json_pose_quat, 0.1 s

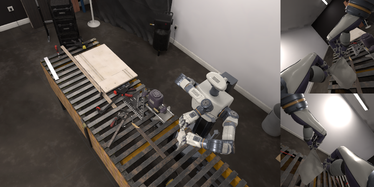R 568 111 1253, 41 -7 -91, 90 -16 41, 0, tips 15 43 124, 22 51 126, 4 45 124, -13 47 122, -28 49 110. L 623 179 1251, 14 -38 -91, -32 86 -40, 0, tips 12 -46 123, 22 -49 125, 3 -51 127, -12 -47 122, -27 -48 110. Base. Camera 1282 459 2492, -42 -48 -77, -78 62 4
{"right": {"position": [0.568, 0.111, 1.253], "rotation": [0.160, 0.749, 0.629, 0.137], "gripper": 0.000, "thumb": [0.015, 0.043, 0.124], "index": [0.022, 0.051, 0.126], "middle": [0.004, 0.045, 0.124], "ring": [-0.013, 0.047, 0.122], "little": [-0.028, 0.049, 0.110]}, "left": {"position": [0.623, 0.179, 1.251], "rotation": [0.038, -0.175, 0.963, -0.203], "gripper": 0.000, "thumb": [0.012, -0.046, 0.123], "index": [0.022, -0.049, 0.125], "middle": [0.003, -0.051, 0.127], "ring": [-0.012, -0.047, 0.122], "little": [-0.027, -0.048, 0.110]}, "base": [0.000, 0.000, 0.000]}

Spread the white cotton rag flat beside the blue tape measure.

{"right": {"position": [0.568, 0.109, 1.253], "rotation": [0.159, 0.749, 0.629, 0.137], "thumb": [0.022, 0.084, 0.097], "index": [0.018, 0.025, 0.112], "middle": [0.005, 0.034, 0.117]}, "left": {"position": [0.623, 0.178, 1.251], "rotation": [0.037, -0.175, 0.963, -0.203], "thumb": [0.022, -0.083, 0.099], "index": [0.017, -0.024, 0.112], "middle": [0.005, -0.034, 0.118]}, "base": [0.000, 0.046, 0.002]}
